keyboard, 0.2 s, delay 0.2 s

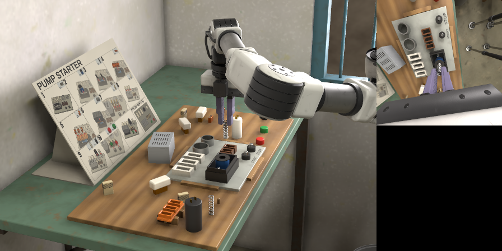R 77 628 1429, 1 100 -1, 93 -1 -37, 12. Camera 791, -1 41 91, 100 3 0

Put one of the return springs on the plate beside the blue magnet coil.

> d1 f12 w1 x5
